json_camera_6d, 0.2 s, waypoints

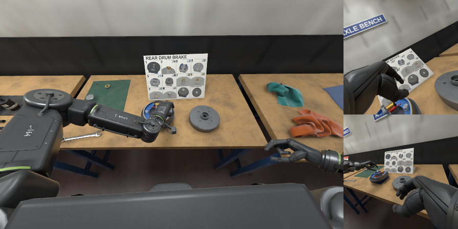R 361 142 417, -76 45 47, -12 -81 58, 19, tips 12 23 104, 20 55 105, 6 55 105, -8 33 56, -18 33 50. L 4 -23 584, 36 7 93, -9 100 -4, 8, tips 12 -25 105, 13 -54 106, 5 -36 62, -8 -34 56, -18 -33 50. Base. Head -3 54. Camera 643, 0 -58 -81
{"right": {"position": [0.361, 0.142, 0.417], "rotation": [-0.638, -0.385, -0.666, -0.117, -0.807, 0.579], "gripper": 0.019, "thumb": [0.012, 0.023, 0.104], "index": [0.020, 0.055, 0.105], "middle": [0.006, 0.055, 0.105], "ring": [-0.008, 0.033, 0.056], "little": [-0.018, 0.033, 0.050]}, "left": {"position": [0.004, -0.023, 0.584], "rotation": [0.927, 0.066, -0.368, -0.087, 0.995, -0.042], "gripper": 0.008, "thumb": [0.012, -0.025, 0.105], "index": [0.013, -0.054, 0.106], "middle": [0.005, -0.036, 0.062], "ring": [-0.008, -0.034, 0.056], "little": [-0.018, -0.033, 0.050]}, "base": [0.000, 0.000, 0.000], "head": [-0.051, 0.950]}

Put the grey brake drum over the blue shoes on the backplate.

{"right": {"position": [0.359, 0.141, 0.417], "rotation": [-0.641, -0.385, -0.664, -0.117, -0.806, 0.581], "gripper": 0.020, "thumb": [0.012, 0.022, 0.104], "index": [0.019, 0.054, 0.105], "middle": [0.006, 0.055, 0.105], "ring": [-0.009, 0.034, 0.056], "little": [-0.018, 0.033, 0.050]}, "left": {"position": [0.002, -0.024, 0.585], "rotation": [0.927, 0.062, -0.371, -0.085, 0.995, -0.044], "gripper": 0.007, "thumb": [0.012, -0.025, 0.105], "index": [0.012, -0.053, 0.106], "middle": [0.006, -0.037, 0.062], "ring": [-0.008, -0.034, 0.056], "little": [-0.018, -0.033, 0.050]}, "base": [-0.028, -0.019, -0.032], "head": [-0.051, 0.950]}
